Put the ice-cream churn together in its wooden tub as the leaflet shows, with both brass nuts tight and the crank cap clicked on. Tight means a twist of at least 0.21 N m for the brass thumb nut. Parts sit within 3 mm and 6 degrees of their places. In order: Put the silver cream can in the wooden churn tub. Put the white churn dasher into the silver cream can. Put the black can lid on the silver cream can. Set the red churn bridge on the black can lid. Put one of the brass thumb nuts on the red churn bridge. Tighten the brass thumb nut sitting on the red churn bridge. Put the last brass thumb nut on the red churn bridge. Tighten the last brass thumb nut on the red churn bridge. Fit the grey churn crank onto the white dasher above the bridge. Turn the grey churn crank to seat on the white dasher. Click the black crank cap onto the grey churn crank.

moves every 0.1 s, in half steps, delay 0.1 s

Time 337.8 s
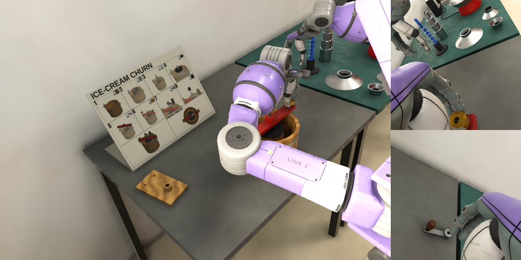C537 R571649533500600500458500591047t515516624i524577625m507578625r490540566e650625490 L552653473500600501449501414019t515471624i524437625m506437624r490457556e505624390

L500506500499538501500
L500506500500538500500
L500506500500538500500t501481494m501508497
L500506500500538500500
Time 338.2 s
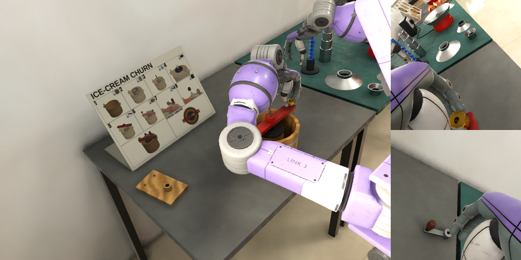C537 R571649533500600500458500591047t515516624i524577625m507578625r490540566e650625490 L552653473500600501427500431019t515471624i524437625m506436624r490457556e507627393

L500506500499536499500
L500506500497530500500m500507497
L500508500499522501500
L500506500500512500500
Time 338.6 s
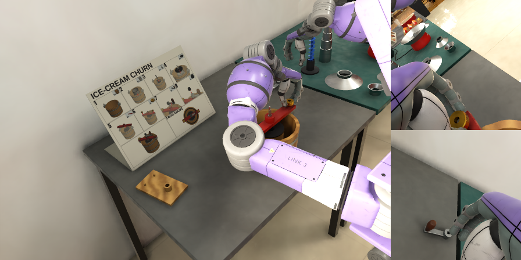C537 R571649533500600500458500591047t515516624i524577625m507578625r490540566e650625490 L552653473500600500413500450019t515471624i524437625m507436624r490457556e510628397

hold
Lt501479493m499509497
hold
Lt501484495i498508497m500507498
Lt500495499i499503499m500502499
L500502500t500501500i500499500m501500500
Lt500501500m500499500
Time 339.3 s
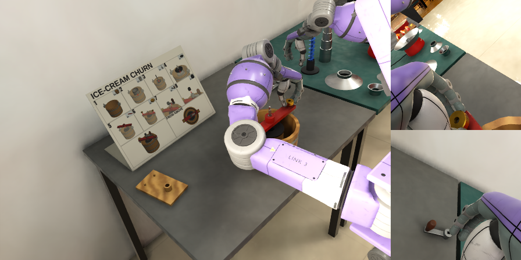C537 R571649533500600500458500591047t515516624i524577625m507578625r490540566e650625490 L552653473500600500412500453022t515473624i524435625m507435625r490457556e510628398

Lt500501500i500498500m500498500
Lt500502500i500498500m500497500
Lt500506500i500494500m500494500r500501502
Lt500508500i500492500m500492500r500501505
Lt500505500m500494500r500501505
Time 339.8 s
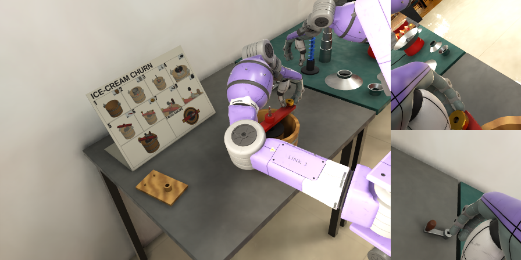C537 R571649533500600500458500591047t515516624i524577625m507578625r490540566e650625490 L552653473500600500412500453031t515477624i524431625m507430625r490458557e510629398

Lr500501506
L500500500500490500500r500501505
L500500500500476500500r500501504e488488481
L499500499499456501500
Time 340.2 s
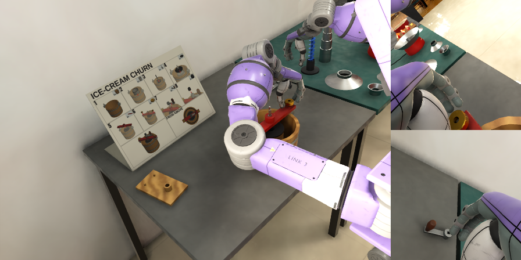C537 R571649533500600500458500591047t515516624i524577625m507578625r490540566e650625490 L552653473500600500416500446039t515480624i524426625m507426625r490460564e509628396

L499500499500440500500r500500501
L500500500500432500500r500500501
L500498500500430500500
L503500500500430500500
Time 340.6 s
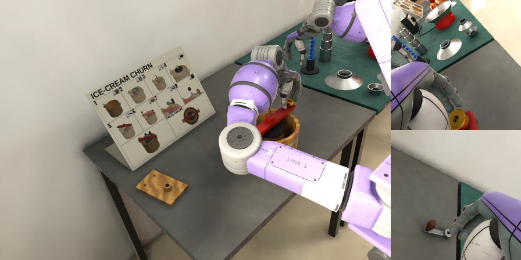C537 R571649533500600500458500591047t515516624i524577625m507578625r490540566e650625490 L552653473500600499444499417039t515480624i524426625m507426625r490460566e505623389

L503500500501430499500e501458484
L500500500501430499500
L500500500500430500500
L501500501500430500500
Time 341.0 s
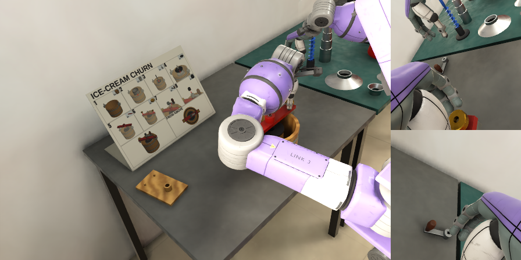C537 R571649533500600500458500591047t515516624i524577625m507578625r490540566e650625490 L552653473500600500493500400039t515480624i524426625m507426625r490460566e506615388

L501498501500428500500
L500500500500430500500
L500500500500430500500e537468534
L500500500500430500500
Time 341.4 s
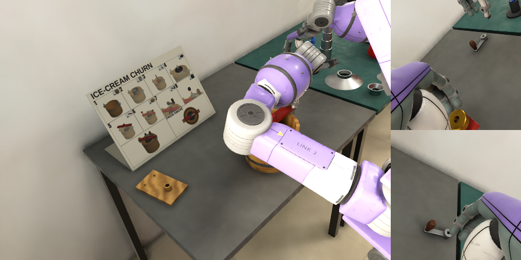C537 R571649533500600500458500591047t515516624i524577625m507578625r490540566e650625490 L552653473501600500549500413039t515480624i524426625m507426625r490460566e513608394

L501500501499428501500
L501500501499430501500e550478543
L503500500500430500500
L501502499500440500500
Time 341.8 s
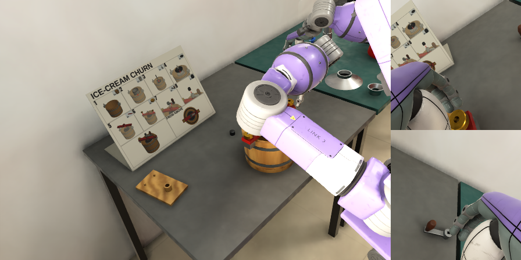C537 R571649533500600500458500591047t515516624i524577625m507578625r490540566e650625490 L552653473500600500582500443039t515480624i524426625m507426625r490460566e523604403

L500500500499454501500
L500500500499474501500
hold
hold
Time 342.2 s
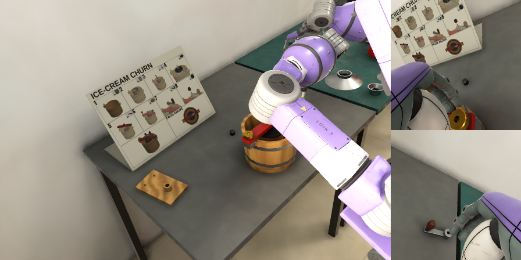C537 R571649533500600500458500591047t515516624i524577625m507578625r490540566e650625490 L552653473500600500595500469039t515480624i524426625m507426625r490460566e528604407

Lt500499500
Lt500494500i500505500m500506500
Lt500489500i500510500m500511500
Li500510500
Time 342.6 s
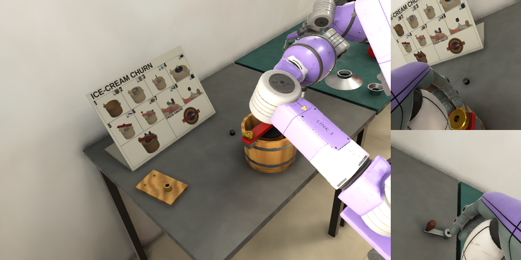C537 R571649533500600500458500591047t515516624i524577625m507578625r490540566e650625490 L552653473500600500595500469029t515475624i524431625m507431625r490460566e528604407

Lt501493499i500502500m500502500r500500499
Lt502479493i499508498m499508497r500500497
Lt504465484i498516494m499515492
Lt505464483i497518494m499517492r500500497
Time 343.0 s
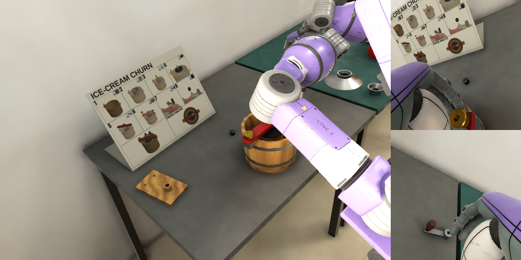C537 R571649533500600500458500591047t515516624i524577625m507578625r490540566e650625490 L552653472500600500595500469019t515469624i524434625m506435624r490460564e528604407

Lt504464483i497519493m499517492r500500497
Lt504466485i497518494m499516494
Lt503468486i498517494m500515494r500500497
Lt503471488i498515495m501513495r500499497
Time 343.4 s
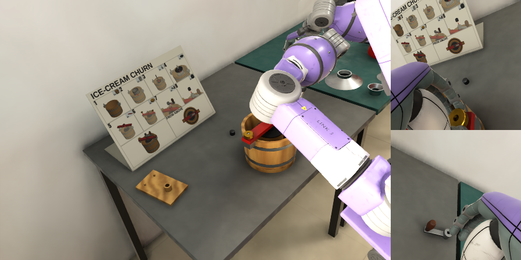C537 R571649533500600500458500591047t515516624i524577625m507578625r490540566e650625490 L552653473500600500595500469018t515469624i524435625m505436624r490460560e528604407

Lt503474490i498513496m501511496
Lt502477492i498511497m500510496r500499498
Lt502480493i498510497m499509496r500499498
Lt501482494i498509498m499508497
Lt501483494m500507497r500499499
Lt501482494r500499499
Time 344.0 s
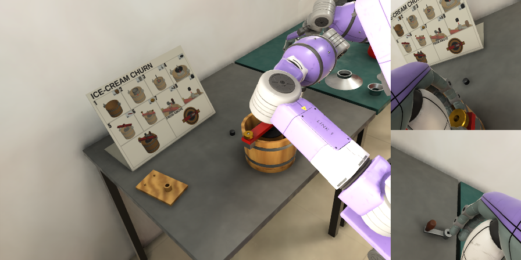C537 R571649533500600500458500591047t515516624i524577625m507578625r490540566e650625490 L552653473500600500595500469020t515470624i524435625m506436625r490458556e528604407

L497500500500508500500
L499500501500518500500t501486496i499506498m500505498
L499500501501530499500t501484496i499507498m500506498
L499498501501542499500t502482494i499508497m500507497e470498473
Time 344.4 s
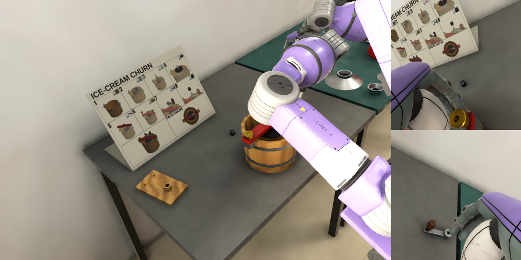C537 R571649533500600500458500591047t515516624i524577625m507578625r490540566e650625490 L552653473500600500591500458020t514471624i524435625m506436625r490457556e525605405

L499498501500550500500t502478493i499509497m499508497
L499500501500552500500
L499500501500550500500t502477492i498510497m500509496
L499498501500552500500
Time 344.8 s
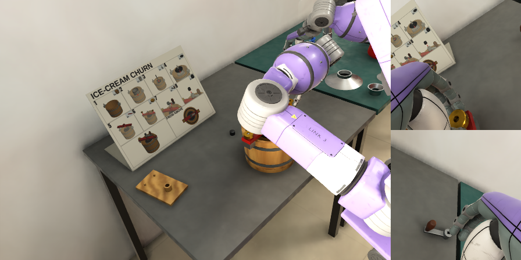C537 R571649533500600500458500591047t515516624i524577625m507578625r490540566e650625490 L552653473499600500566500425019t514471624i524436625m506436624r490457556e518606399

L499498501501552499500e467514468
L499498501501552499500
L499498501500550500500t503477492m499508497
L499498501500550500500
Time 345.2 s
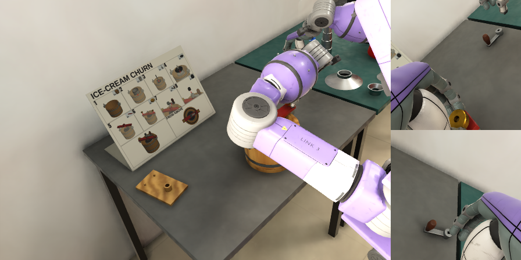C537 R571649533500600500458500591047t515516624i524577625m507578625r490540566e650625490 L552653473499600499534500406019t514471624i524436625m506436624r490457556e511610393

L499498501501552499500
L499498501501552499500e479520478
L499498501501552499500
L501498501500550500500
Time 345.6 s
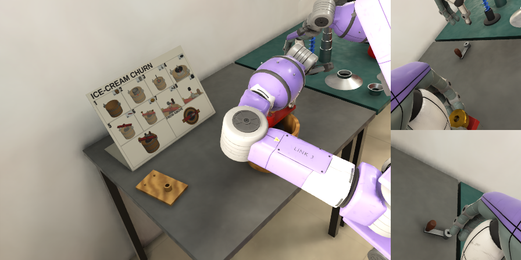C537 R571649533500600500458500591047t515516624i524577625m507578625r490540566e650625490 L552653473500600500502500400019t515470624i524435625m506436624r490457556e507614388

L500500503500550500500
L500500503501552499500t501479493
L500498503501552499500i499509497
L501500501499550499500t501478492i498510497
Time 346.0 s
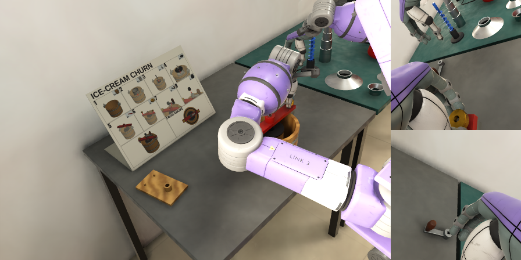C537 R571649533500600500458500591047t515516624i524577625m507578625r490540566e650625490 L552653473500600500465500406019t515470624i524435625m506436624r490457556e505620388

L501500501500550500500e503520514
L501498501500552500500
L500498503500550500500
L500498503499550499500
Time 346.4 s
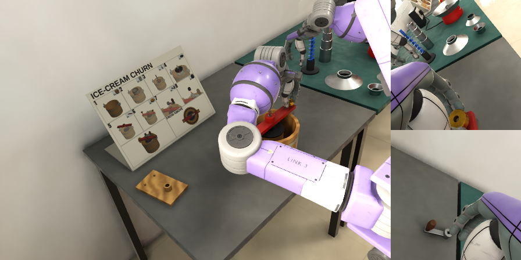C537 R571649533500600500458500591047t515516624i524577625m507578625r490540566e650625490 L552653473499600500430500429019t515470624i523435625m506436624r490457556e506625391

L501500501499552499500
L501500501501552499500e520508532
L501500501500552500500
L501500501500550500500
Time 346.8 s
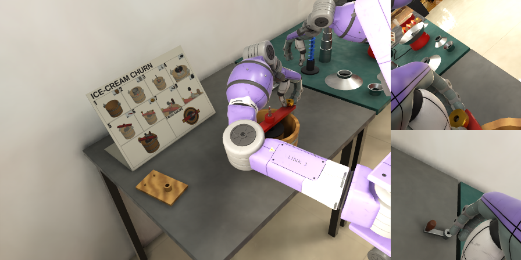C537 R571649533500600500458500591047t515516624i524577625m507578625r490540566e650625490 L552653473500600500410500456019t515470624i523435625m506436625r490457556e510627398

L501500501500542500500
L500498500500534500500
L501498499499520501500
Lt501479493
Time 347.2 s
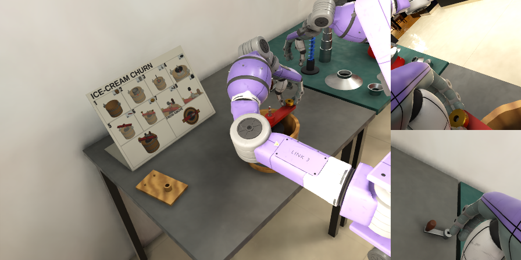C537 R571649533500600500458500591047t515516624i524577625m507578625r490540566e650625490 L552653473500600500402500479019t514470624i523435625m506436625r490457556e514628403

L503498500500502500500t500486496i499508498m501506498
hold
Lt501487496i499507498m500505498
L500500500t501493498i500503499m500502499
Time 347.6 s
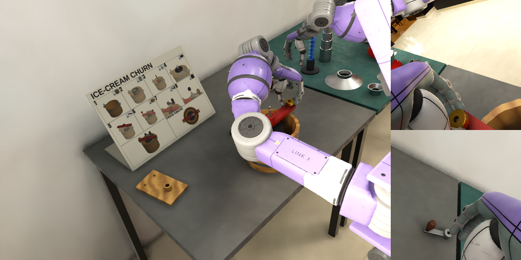C537 R571649533500600500458500591047t515516624i524577625m507578625r490540566e650625490 L552653473500600500402500479021t514471624i523435625m506435625r490457556e515628403

Lt500499500i500499500m499500500
Lt500501500i500498500m500499500
Lt500501500i499498500m500498500
Lt500501500i500498500m500498500
Lt500503500i500496500m500496500
Lt501509500i500493500m500493500r500502504
Lt501507500i500495500r500501505
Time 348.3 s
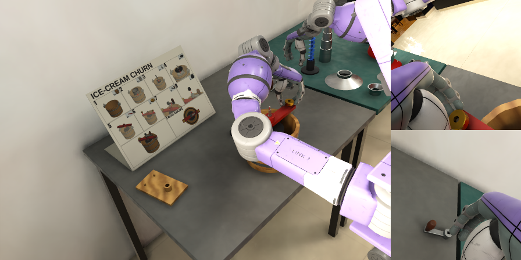C537 R571649533500600500458500591047t515516624i524577625m507578625r490540566e650625490 L552653473500600500402500479031t514476624i523429625m506430625r490458556e515628403

Lr500501505
Lt501501500r500501506
Li501499500r500501505
Lr500501504
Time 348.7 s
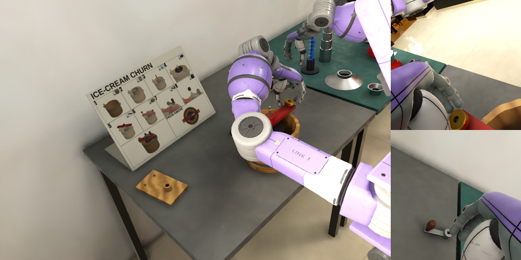C537 R571649533500600500458500591047t515516624i524577625m507578625r490540566e650625490 L552653473500600500402500479039t515480624i524426625m506426625r490459565e515628403

hold
hold
L500500500500486500500
L501500499500468500500
L501500499500450500500e468492460
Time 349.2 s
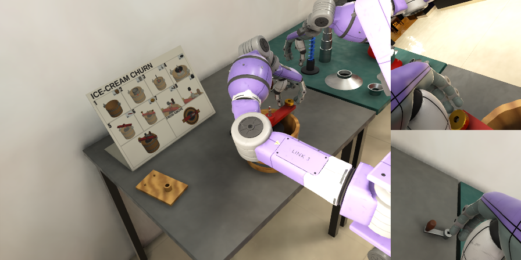C537 R571649533500600500458500591047t515516624i524577625m507578625r490540566e650625490 L552653473500600500404500472039t515481624i524426625m506426625r490460566e513628401

L500500500500438500500
L500498500500432500500
L499500499500428500500
L499500499501430499500
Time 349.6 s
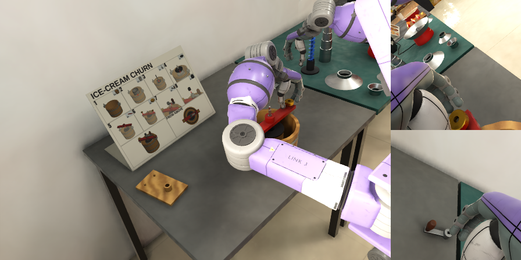C537 R571649533500600500458500591047t515516624i524577625m507578625r490540566e650625490 L552653473499600500426499432039t515481624i524426625m506426625r490460566e506625392

L501500499501430499500e487466467
L501498499501430499500
L501498501500428500500
L500500500499428499500
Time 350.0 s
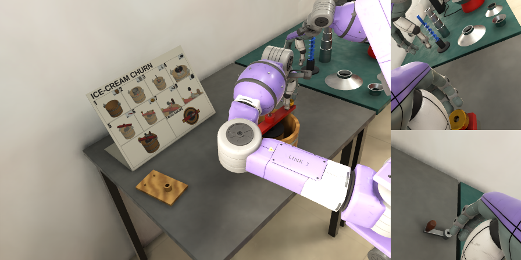C537 R571649533500600500458500591047t515516624i524577625m507578625r490540566e650625490 L552653472500600500470500405039t515481624i524426625m506426625r490460566e505617387

L501500501500428500500e519456509
L500500500500430500500
L501500501500430500500
L501500501500430500500
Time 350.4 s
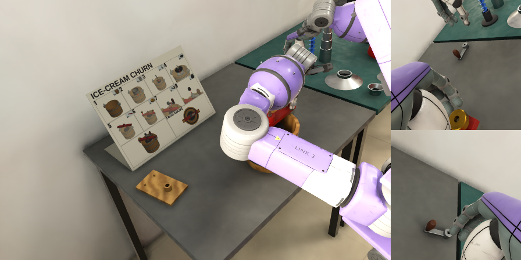C537 R571649533500600500458500591047t515516624i524577625m507578625r490540566e650625490 L552653473500600500522500402039t515481624i524426625m506426625r490460566e510609391

L501500501500430500500
L500500500500428500500e546468539
L501500499500428500500
L501498499500428500500
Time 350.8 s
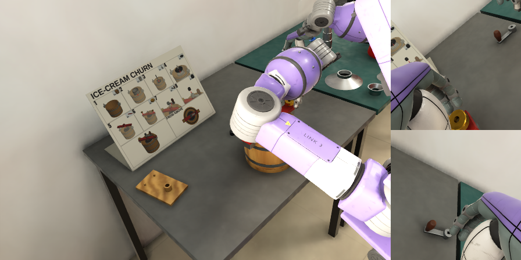C537 R571649533500600500458500591047t515516624i524577625m507578625r490540566e650625490 L552653473501600500572500431039t515481624i524426625m506426625r490460566e519604399

L500500500500432500500
L500500500499444501500
L503502500499460501500
L503500500500480500500
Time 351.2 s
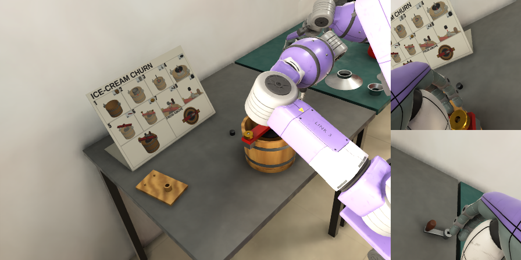C537 R571649533500600500458500591047t515516624i524577625m507578625r490540566e650625490 L552653473500600500593500463039t515481624i524426625m506426625r490460566e527603406

L500500500500492500500
hold
hold
Lt500497500i500503500m500502500
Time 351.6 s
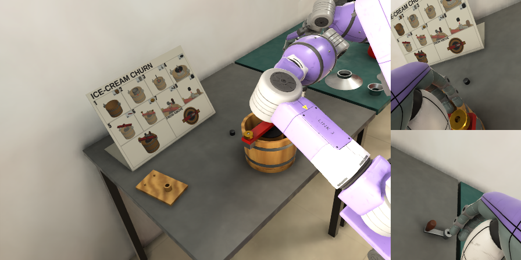C537 R571649533500600500458500591047t515516624i524577625m507578625r490540566e650625490 L552653473500600500595500470039t515480624i524426625m506426625r490460566e528603407

Lt500492500i500508500m500508500
Lt500497500i500503500m500503500
Lt501488498i499505499m500505499r500500499
Lt500499500i500502500m500502500r500500501
Lt500497500i500504500m500504500
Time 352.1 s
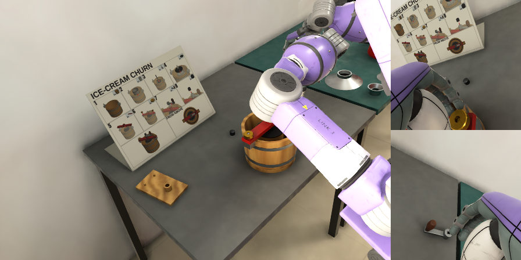C537 R571649533500600500458500591047t515516624i524577625m507578625r490540566e650625490 L552653472500600500595500469024t515472624i524433625m506433625r490460565e528603407

Lt500504501m500503501r500500501
Li500504500m500504500
Lt501485496i499506498m500506498r500500498
Lt502472490i498512496m500510495r500500497
Lt503467486i498515494m500513493r500500497
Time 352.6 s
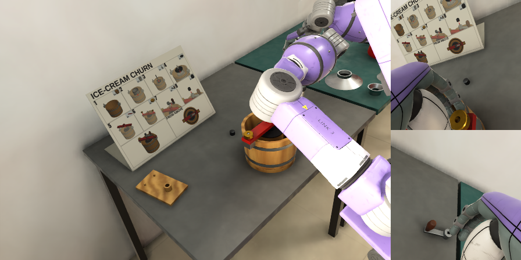C537 R571649533500600500458500591047t515516624i524577625m507578625r490540566e650625490 L552653473500600500595500469020t516471624i524436625m506437625r490460565e528603407

Lt503471488i498514495r500500497
L500500500t503471488i497516495m499514494r500500497
Lt503472489i497515495m499513494r500500497
Lt502473490i497514495m499512495r500500497
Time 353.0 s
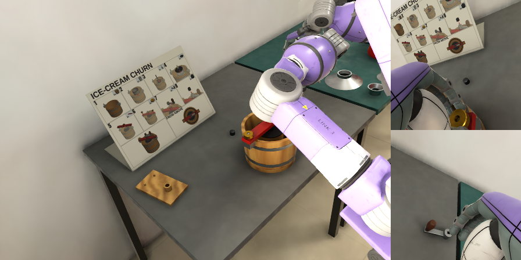C537 R571649533500600500458500591047t515516624i524577625m507578625r490540566e650625490 L552653473500600500595500469018t515470624i524436625m505437624r490460561e528603407

Lt502475491i498514496m500511496r500499497
Lt502477492i498513496m500510496r500499497
Lt502478492i498512496
Lt502479493m501509496r500499498
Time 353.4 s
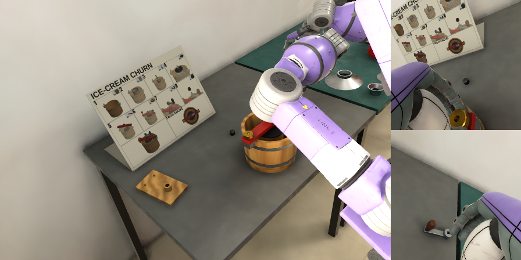C537 R571649533500600500458500591047t515516624i524577625m507578625r490540566e650625490 L552653473500600500595500469019t515470624i524436625m505437624r490459557e528603407

Lt502481494i498511497
Lm500508497r500499499
Lr500499499
hold
L500500500500502500500t501482495i499510497
L500500500500512500500e494494492
L499500499500522500500
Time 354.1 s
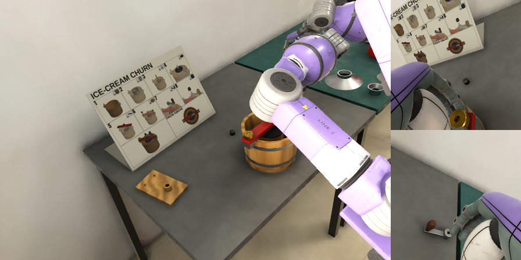C537 R571649533500600500458500591047t515516624i524577625m507578625r490540566e650625490 L552653473500600500595500468019t515471624i524436625m506437624r490457556e527602406

L499500499500534500500
L500500500500544500500
L500500500500550500500
L500500500500552500500e465508468
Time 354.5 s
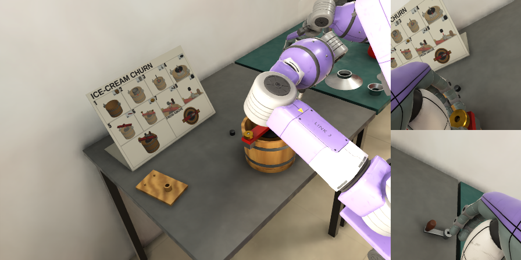C537 R571649533500600500458500591047t515516624i524577625m507578625r490540566e650625490 L552653473500600500583500444019t515471624i524436625m506437625r490457555e521603401

L500502500500550500500t501483495i498509497m500507497
L500502500500548500500t501484495
L500500500499550499500
L500500500500552497500t501483495i499510497e469516469
